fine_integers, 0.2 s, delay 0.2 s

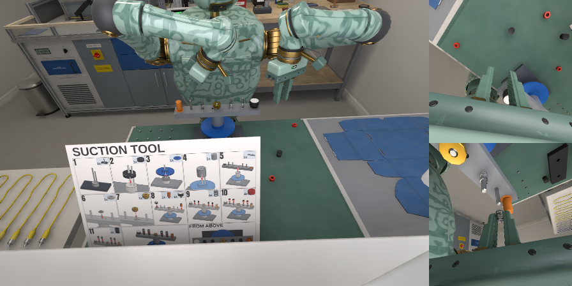R 376 -93 227, -18 -51 -84, 94 -34 0, 12. L 420 197 216, 0 0 -100, 50 -86 1, 25. Base. Camera 986 -5 577, -72 -2 -70, 2 100 -5
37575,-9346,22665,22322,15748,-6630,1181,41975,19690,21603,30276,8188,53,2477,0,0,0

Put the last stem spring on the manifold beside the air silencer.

37482,-9558,20966,22458,15773,-6208,35,41980,19658,21601,30279,8190,52,2477,2,3,0
